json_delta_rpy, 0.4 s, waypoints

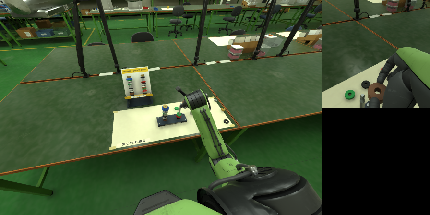R 534 -302 174, 39 20 -90, 46 -89 0, 16, tips 17 25 107, 18 67 108, 6 45 63, -10 43 56. Base. Head -18 48. Camera 125 -25 663, 64 -21 -74, -31 -95 0

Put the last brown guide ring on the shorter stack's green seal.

{"arm": {"position": {"x": 20.3, "y": 13.4, "z": -13.3}, "rotation": {"roll": 0.1, "pitch": 0.1, "yaw": 4.5}, "grip": 0.01, "thumb": {"thumb_x": 0.7, "thumb_y": 8.6, "thumb_z": -3.1}, "index": {"index_x": 1.3, "index_y": -9.8, "index_z": -4.0}, "middle": {"middle_x": 0.0, "middle_y": 0.0, "middle_z": -0.1}, "ring": {"ring_x": 0.0, "ring_y": 0.0, "ring_z": -0.1}}, "head": {"pan": 0.1, "tilt": -0.1}}
